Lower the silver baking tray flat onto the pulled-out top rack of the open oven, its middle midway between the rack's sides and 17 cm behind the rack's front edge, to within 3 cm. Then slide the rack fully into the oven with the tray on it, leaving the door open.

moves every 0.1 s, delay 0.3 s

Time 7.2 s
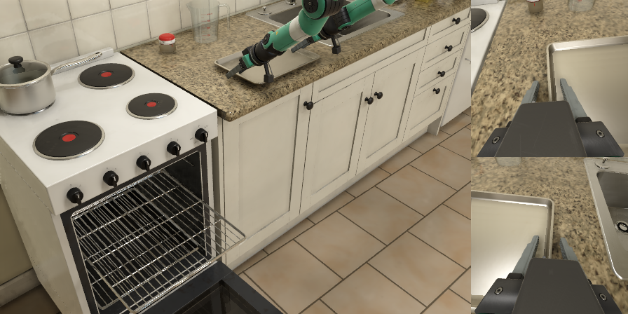C536 R560684668450567555574500567044e625598610 L499684615450566556574500567044e557599547

R501500501500500500466 L500501498499500500467
hold
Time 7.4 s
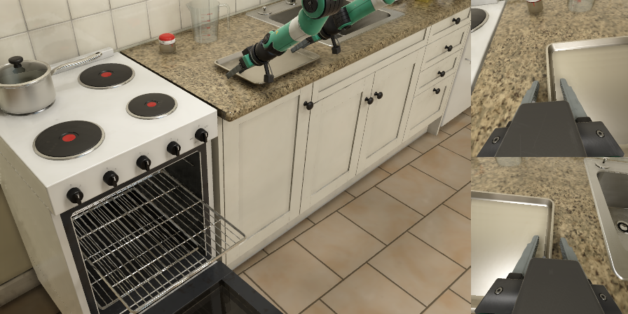C536 R559684668450567555574500567041e625598610 L499684615450566556574499567040e556599548

R501500500 L500502498
hold
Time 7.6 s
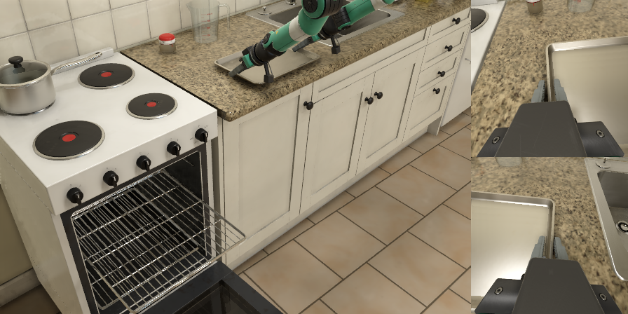C536 R559684668450567555574500567013e625598610 L499684616450566556574499567013e556599548

hold
hold
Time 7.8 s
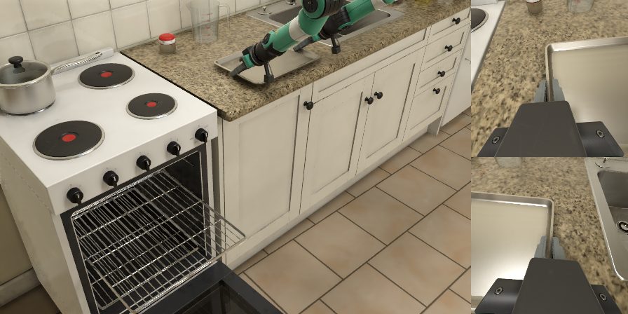C536 R559684668449567555574501567012e625598610 L499684616450566556574499567012e556599548

R502495502 L498496497498499501500
R501489501 L499489497
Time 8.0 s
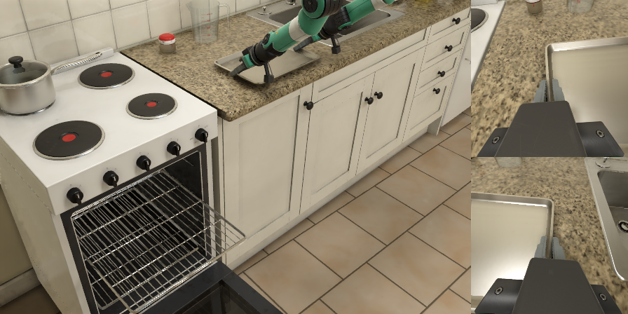C536 R559684668449567555574501567012e625598610 L499684616450566557574499567012e556599548

R499482499 L497481495
R495477496 L493474493
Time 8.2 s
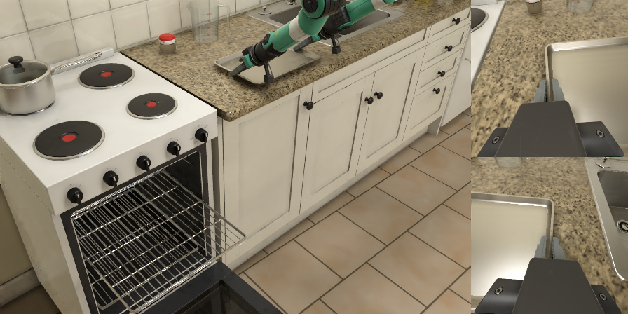C536 R559684668449567555574502567012e625598610 L499684616450566557574499567012e556599548

R489476489 L488474487499500501500
R482478483 L482478481
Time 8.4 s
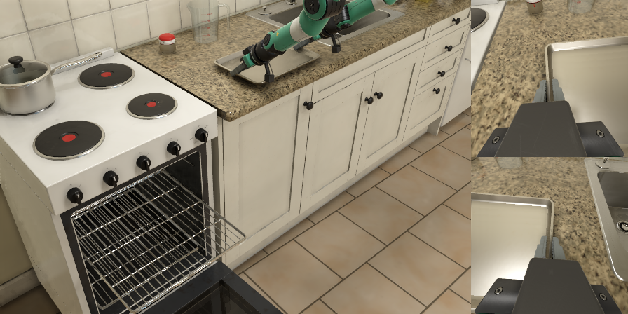C536 R559682668449567554574502567012e626598609 L499683615450566556574499567012e557599547

R474480476501499499500 L475481474500499501500
R466481472501498499500 L469482468
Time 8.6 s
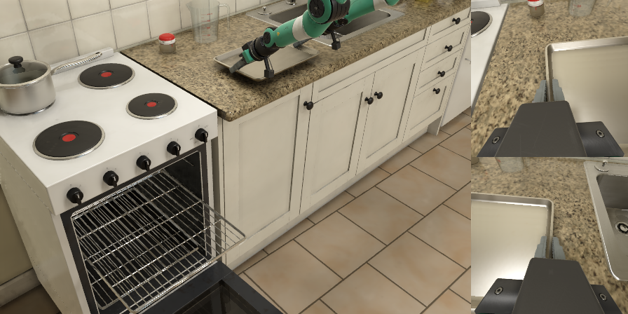C536 R558679667449567554574502567012e629599607 L499679614450567555574499567012e560600543

R461481468 L465481463
R458481466501498499500 L463480460499498502500
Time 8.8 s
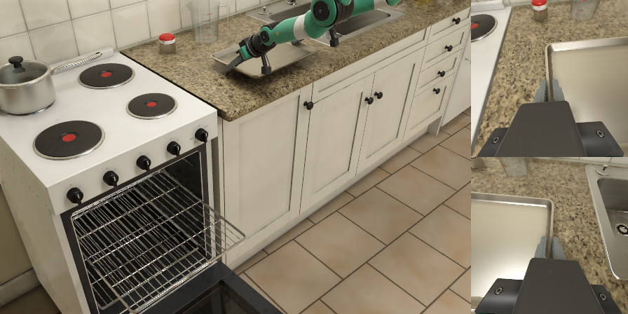C536 R555675664449567554574501567012e631600605 L496675611451567555574499567012e562601540

R458480465501498499500 L463481460499498502500
R458480465501498500500 L464482460499498502500
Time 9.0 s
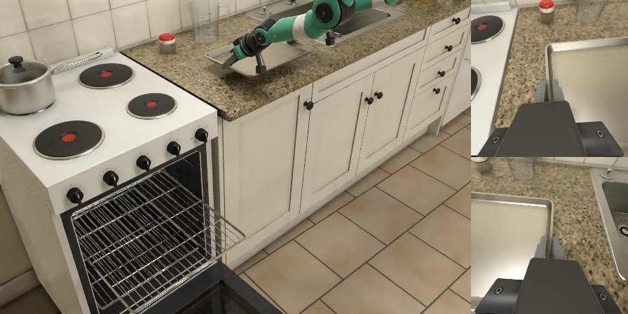C536 R550672659449567554573501568012e630600604 L491672606451567555573498568012e562601538

R460481465 L463481460499498502500
R461482465501498500500 L464481460
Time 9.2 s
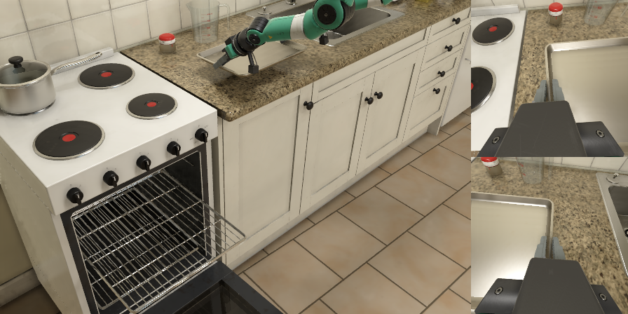C536 R541668652448567553572501569012e625599603 L483668597450567555573498569012e562601536

R466483466 L467482464
R471484469 L472485469499499502500
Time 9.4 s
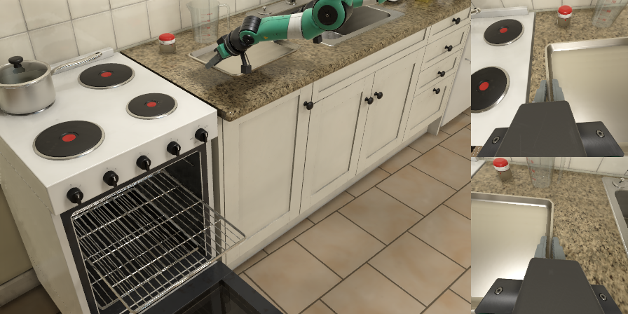C536 R536666647448567553572501569012e623598602 L478666593449567554572498569012e561601535

R477486475 L477488476
R481488481501499498500 L482491482499499502500
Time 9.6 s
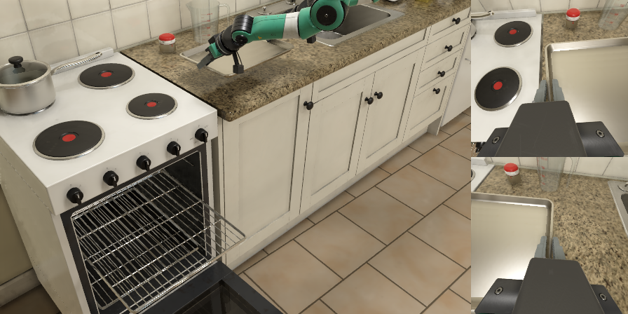C536 R530663641447567552571501570012e618597601 L472662586449567554571498570012e559601535

R488492489 L488494489
hold
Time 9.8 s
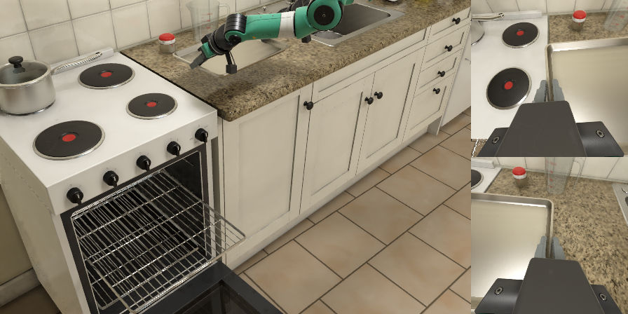C536 R525660636447566553571501570012e614595599 L468660581449567554571498570012e557601534

R498499498
hold
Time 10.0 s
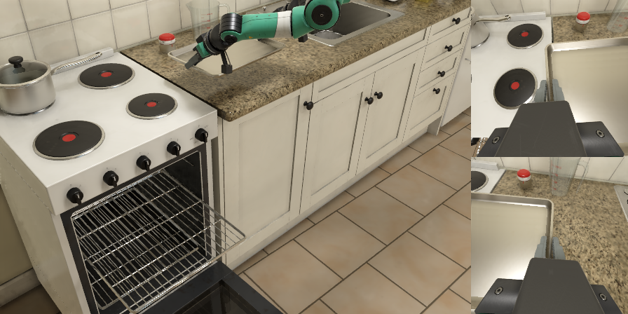C536 R522659633447567553571501571012e611594598 L465658578448567554571498570012e555600534

hold
B500501500
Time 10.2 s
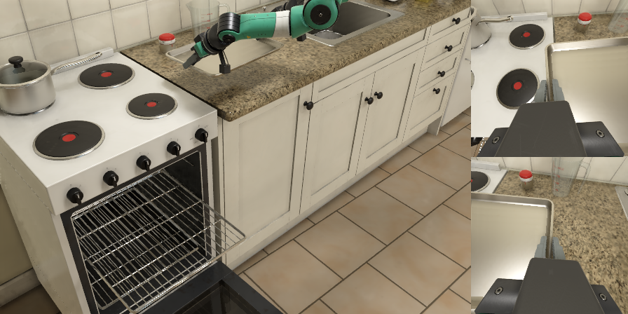C536 R521658633447567552571501571012e610593598 L464658577448567554571498570012e554600534

B497504500
B493509499
B488515499
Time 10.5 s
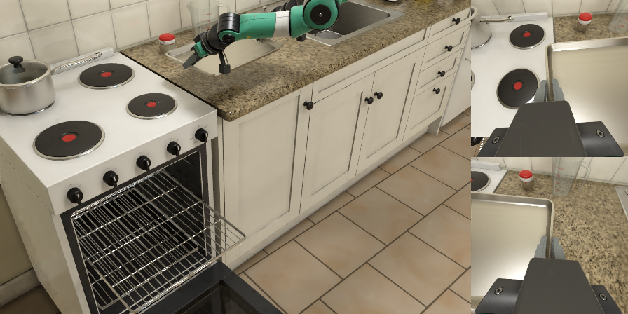C536 R521658633447567552571501571012e610593598 L464658577448567554571498571012e554600534

B483521498
B478527498
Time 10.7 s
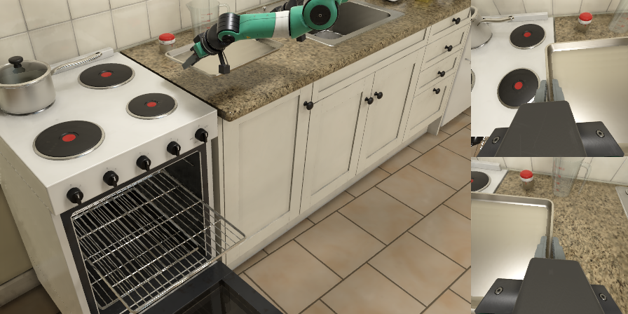C536 R521658631447567552571501571012e610593597 L464658576448567554571498571012e553600533

B474533497
B471538497
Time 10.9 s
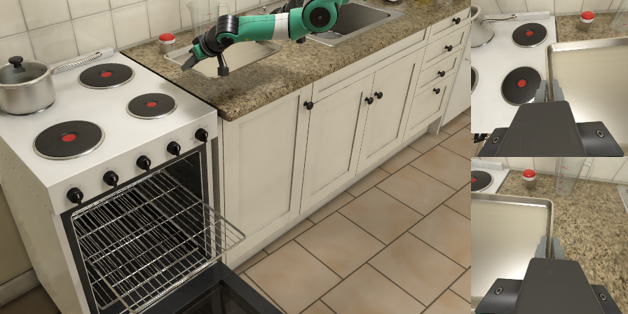C536 R520658627447567552571501571012e609593593 L463658572448567554571498570012e553600529

B467543497
B464547496
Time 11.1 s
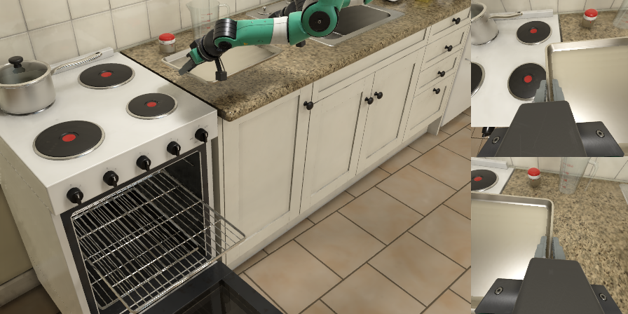C536 R519658619447567553571501570012e608593586 L461658564448567554571498570012e551600523

B461550496
B459552496
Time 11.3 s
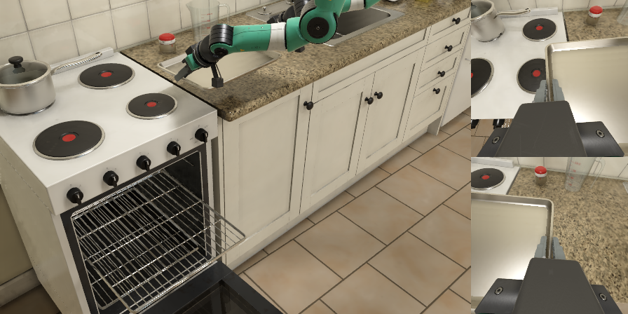C536 R517658609447567553571501570012e606593576 L459658554449567554572499570012e549600513

B458554496
B457555495
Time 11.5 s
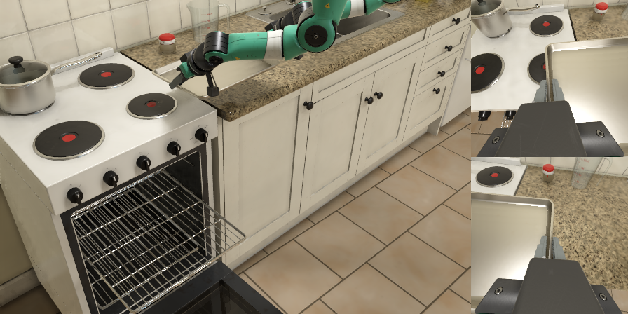C536 R515658596448567553572501569012e603593563 L456658542449567554572499569012e546600500

B456556495
B456556496
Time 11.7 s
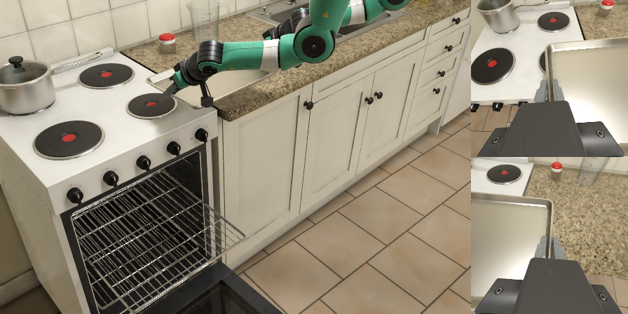C536 R512658582448567553572501569012e601593549 L454658528449567555572499569012e543600487

B458555496
B459553496
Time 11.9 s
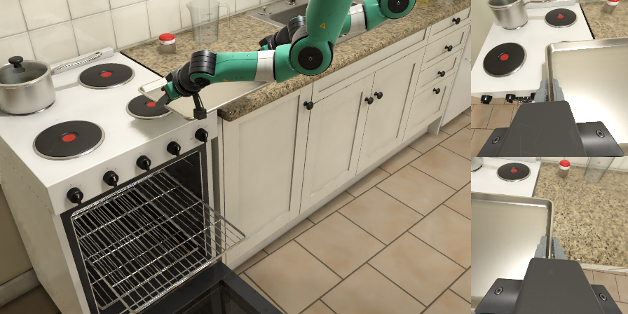C536 R509658564449567554573501568012e596593527 L450658511450567555573499568012e538600465

B461550496
B463547496
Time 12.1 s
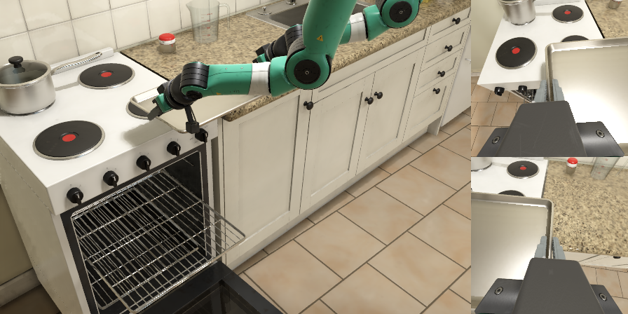C536 R506658553449567554573501568012e595593519 L447658500450567555573499568012e536600457

B466543496
B469539497
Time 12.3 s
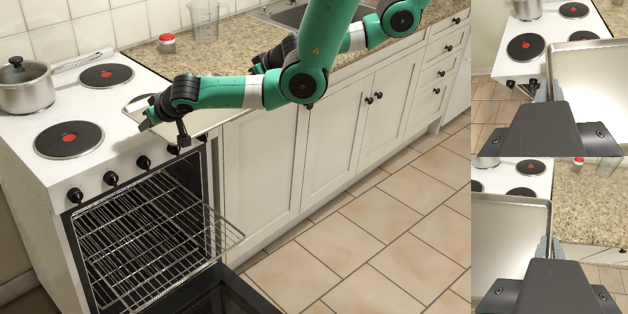C536 R503658540449567554574501568012e591593505 L444658487450567556574499567012e533600443

B473534497
B478529498
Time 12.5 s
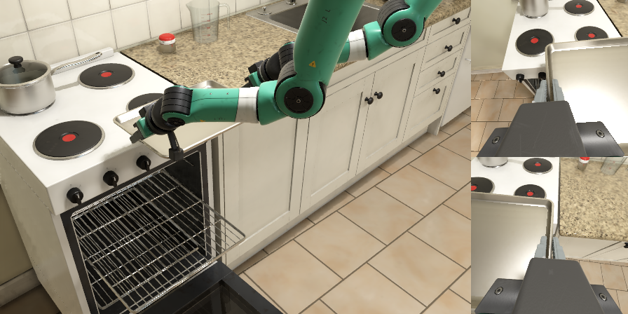C536 R501658528449567555574501567012e589593492 L441658475451567556574499567012e529600431

B482523498
B487517499
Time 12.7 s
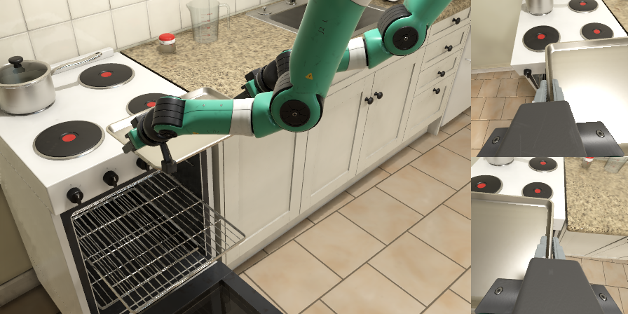C536 R499658518450567555574501567012e586593481 L439658466451567556575499567012e527600420

B492511499
B496505500
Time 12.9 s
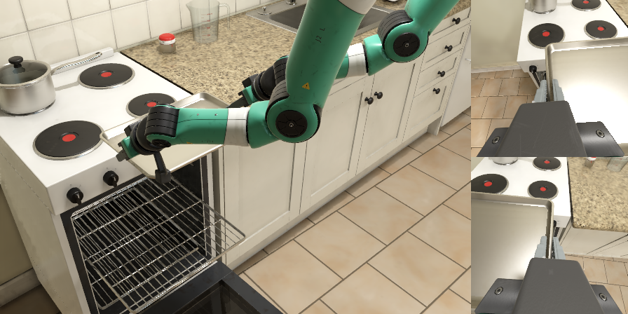C536 R497658511450567555575501567012e584593473 L437658459451567556575499566012e525600412

hold
hold
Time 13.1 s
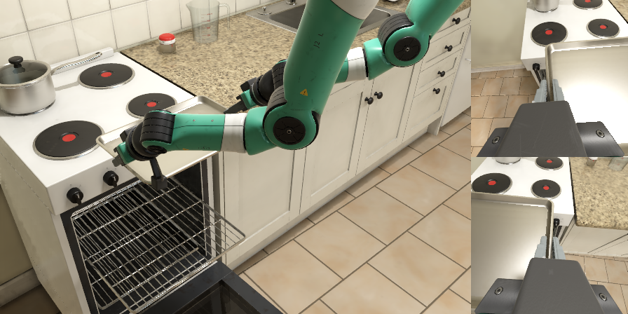C536 R496658507450567555575501567012e583593468 L436658455451567556575499566012e523600407

hold
hold
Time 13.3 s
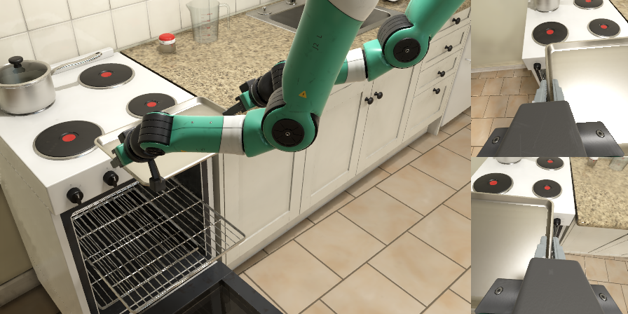C536 R496658506450567555575501566012e583593466 L436658454451567556575499566012e523600406

hold
R500502500 L500503501
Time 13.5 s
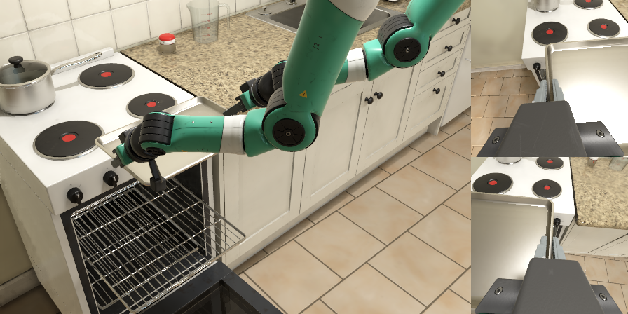C536 R496658506450567555575501567012e583593466 L436658454451567556575499566012e523600406

R500506500e499507500 L500507501e502507500
R500513500e500514500 L500513501e502514500
R499519500e500522500 L500520500e503522500
R499525500e499525500 L500526500e502526500
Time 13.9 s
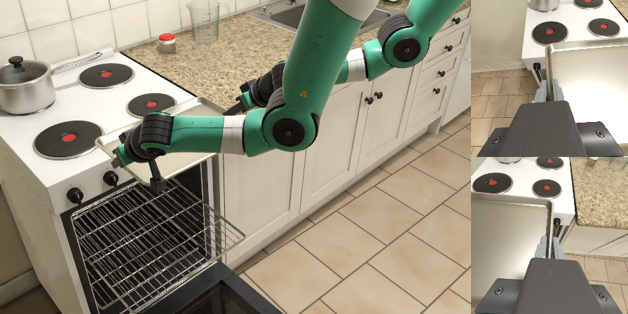C536 R496659506450567555575501566012e583594466 L436659454451567557575499566012e523600406

R499531500e497526500 L500532501e501528500
R500534500e496526500 L500535501e500528501
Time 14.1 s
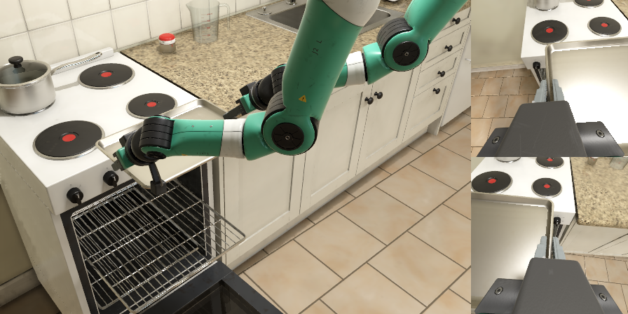C536 R496661506450567555575501566012e583595466 L436661454451567556575499566012e523602406

R500532500e497526500 L500532501e501528501
R499529500e498526500 L500529500e502528500
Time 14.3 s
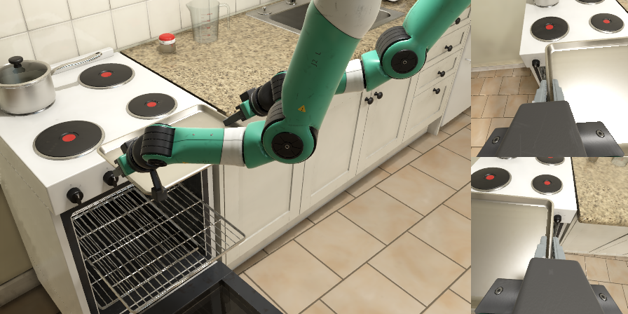C536 R496665506450567555575501567012e583599466 L436665454451567556575499566012e523606406

R499527500e499527500 L500527500e502528500
R499528500e499527500 L500528501e502528500
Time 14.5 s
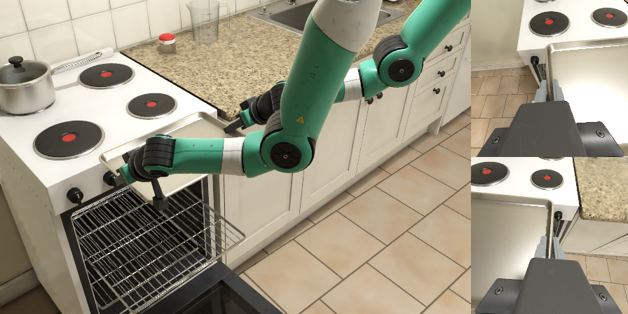C536 R496671506450567555575501566012e582604466 L436671454451567557575499566012e522611406

R500528500e499527500 L500528501e502528500
R500528500e499527500 L500529501e502528500
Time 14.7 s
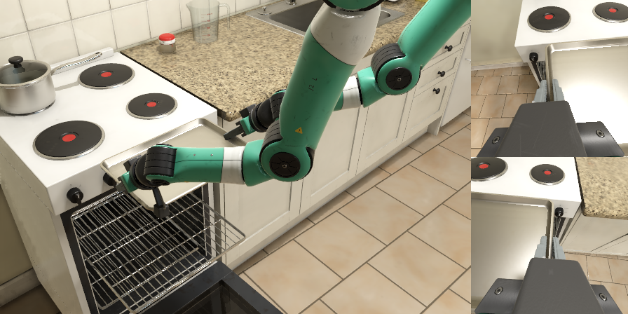C536 R496676506450567555575501566012e582608466 L436676454451567556575499566012e522615406

R500528500e499527500 L500528501e502528500
R500528500e499527500 L500528501e502528500
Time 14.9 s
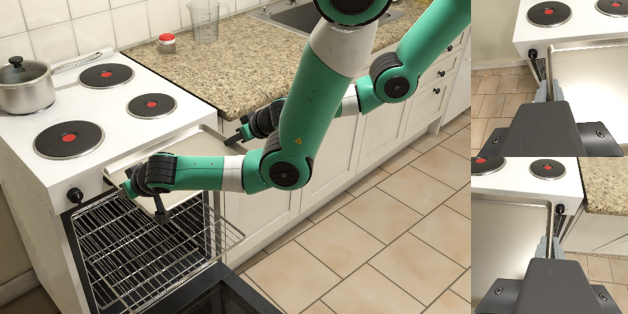C536 R496681506450567555575501567012e582613466 L436681454451567556575499566012e522620406

R499527500e499527500 L500527501e502528500
R499526500e500527500 L500527501e503528500
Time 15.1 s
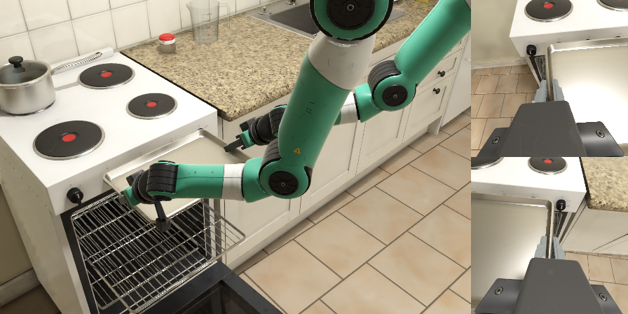C536 R496687506450567555575501566012e582620466 L436687454451567556575499566012e522627406

R499527500e499527500 L500527501e502528500
R500527500e500527500 L500528501e502528500
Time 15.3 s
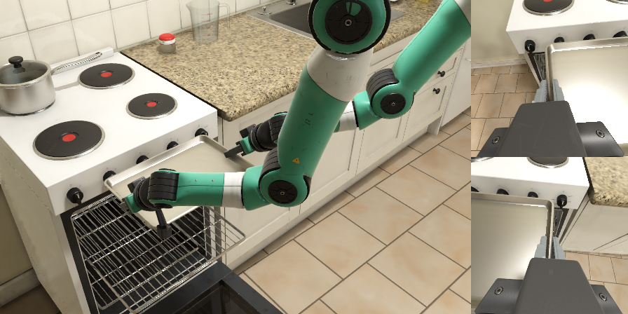C536 R496691506450567555575501566012e582622466 L436691454451567556575499566012e522629406

R500527500e500527500 L500527501e503528500
R500527500e500527500 L500527501e503528500
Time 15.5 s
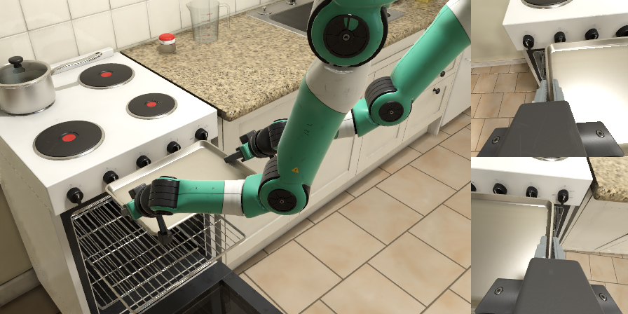C536 R496695506450567555575501566012e582627466 L436695454451567556575499566012e522634406

R499526500e500527500 L500526500e503528500
R500524500e501528500 L500524500e503528500
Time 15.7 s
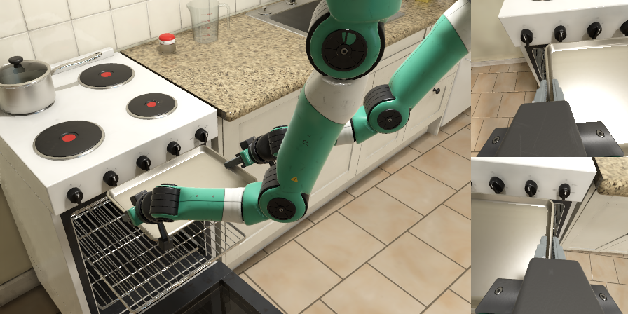C536 R496700506450567555575501566012e582632466 L436700454451567556575499566012e522639406

R500519500e503527500 L500520501e504526500
R500513500 L500514501
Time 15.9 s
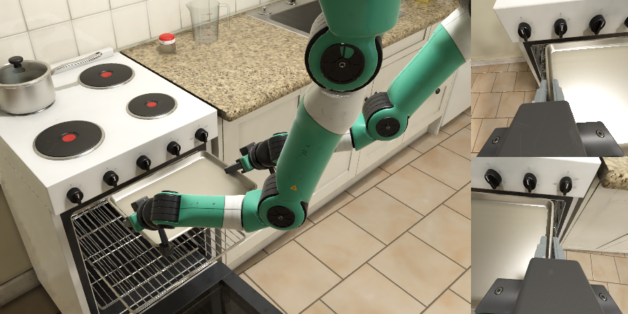C536 R496704506450567555575501566012e582636466 L436704454451567556575499566012e522643406

L500507501
hold
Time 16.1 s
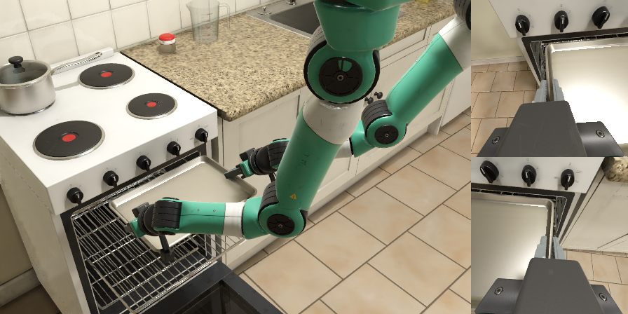C536 R496708506450567555575501566012e582641466 L436708454451567556575499566012e522648406

hold
hold
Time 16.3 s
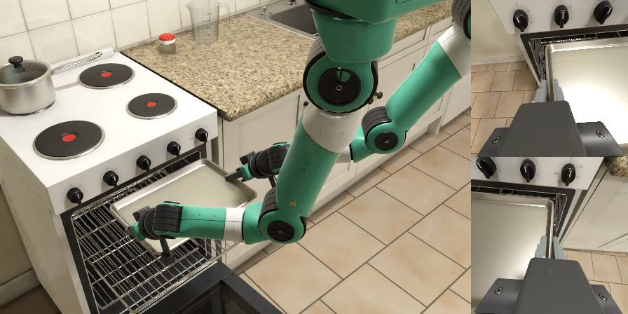C536 R496711506450567555575501566012e583645466 L436711454451567557575499566012e523652406

R499502500e500504500 L500502501e503504500
R499506500e500508500 L500506501e503509500
R499512500e500514500 L500512501e503514500
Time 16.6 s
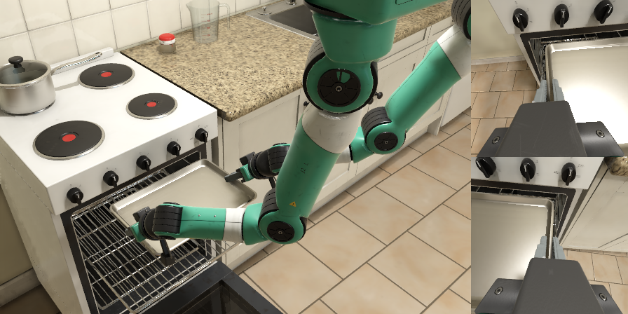C536 R496711506450567555575501566012e583646466 L436711454451567556575499566012e523652406

R500518500e500519500 L501519501e503519500
R500524500e499523500 L500525501e502524500
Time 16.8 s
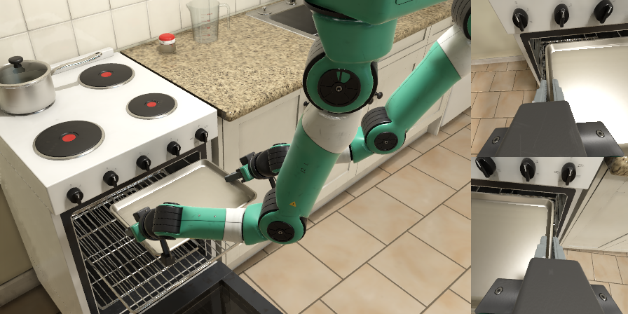C536 R496711506450567555575501566012e583646466 L436711454451567556575499566012e523653406

R500530500e497525500 L500531500e501526500
R499533500e496525500 L500534500e500527501
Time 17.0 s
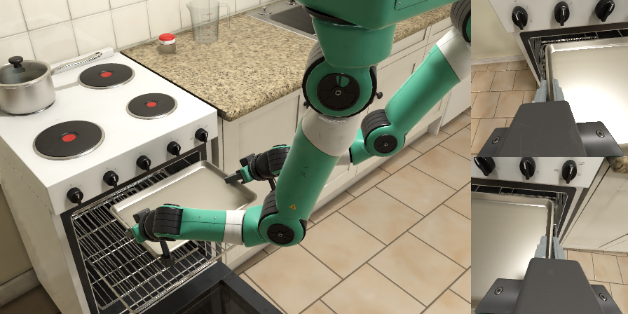C536 R496713506450567555575501566012e583648466 L436712454451567556575499566012e523655406

R499531500e497526500 L500532500e501527500
R499529500e498526500 L500529501e502528500
